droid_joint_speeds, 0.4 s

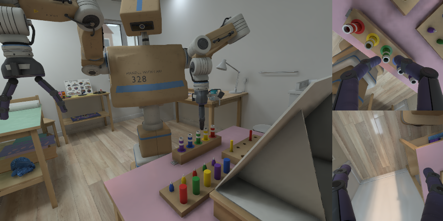R joints 127 -14 105 92 84 33 106, 397 -404 269, 0 0 -100, 0 100 0, 126, tips 0 -74 146, 0 74 147. L joints 113 15 -113 110 -67 14 -21, 355 146 127, 0 0 -100, 91 -42 0, 23, tips 0 20 146, 0 -19 147. Torso joints 455. Base. Camera 940 -156 364, -94 25 -25, 27 96 -6

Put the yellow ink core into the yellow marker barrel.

[0.00, 0.00, 0.00, 0.00, 0.00, 0.00, 0.00, 0.00, 0.000, 0.000, 0.000, 0.000, 0.000, 0.000, -0.04, 0.18, -0.34, -0.57, 0.12, 0.13, -0.75, 0.82, 0.000, 0.000, 0.000, 0.000, 0.000, 0.000, 0.000, 0.000, 0.000, 0.000]
